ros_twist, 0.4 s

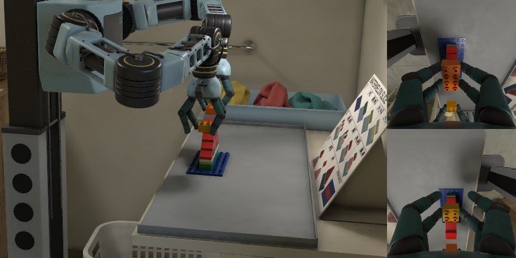R 378 -115 145, 1 7 -100, -100 2 -1, 46, tips 19 -25 131, 19 37 131, -19 19 131, -19 -22 131. L 384 63 159, 0 -16 -99, 100 -4 0, 25, tips 19 19 130, 19 -22 130, -19 -21 131, -19 20 130. Base. Camera 552 -1675 559, -12 96 -26, 99 13 3

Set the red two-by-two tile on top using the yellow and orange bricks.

right_twist: {linear: {x: 0.000, y: 0.000, z: 0.001}, angular: {x: 0.00, y: 0.00, z: 0.00}}
right_gripper: {position: 0.046}
right_thumb: {thumb_x: 0.000, thumb_y: 0.000, thumb_z: 0.000}
right_index: {index_x: 0.000, index_y: 0.000, index_z: 0.000}
right_middle: {middle_x: 0.000, middle_y: 0.000, middle_z: 0.000}
right_ring: {ring_x: 0.000, ring_y: 0.000, ring_z: 0.000}
left_twist: {linear: {x: 0.000, y: -0.022, z: -0.001}, angular: {x: 0.00, y: 0.00, z: 0.00}}
left_gripper: {position: 0.010}
left_thumb: {thumb_x: 0.000, thumb_y: 0.000, thumb_z: 0.000}
left_index: {index_x: 0.000, index_y: 0.000, index_z: 0.000}
left_middle: {middle_x: 0.000, middle_y: 0.000, middle_z: 0.000}
left_ring: {ring_x: 0.000, ring_y: 0.000, ring_z: 0.000}
cmd_vel: {linear: {x: 0.000, y: 0.000}, angular: {z: 0.000}}
